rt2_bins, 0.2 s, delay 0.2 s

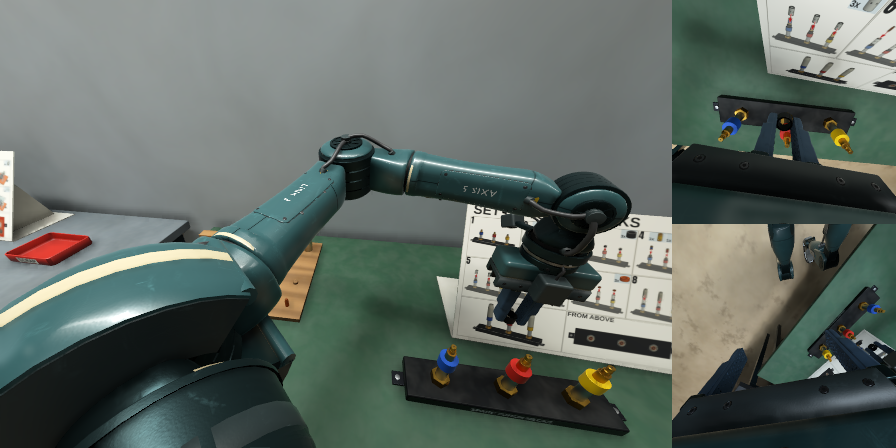R 300 -185 341, 0 0 -100, 0 100 0, 110. L 471 70 154, 0 0 -100, 58 -81 -1, 20. Base. Head 50 32. Camera 87 69 486, 55 65 -53, 77 -64 0

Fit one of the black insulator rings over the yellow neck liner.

0 128 128 128 128 128 128 0 138 92 133 128 128 128 232 128 128 128 128 128
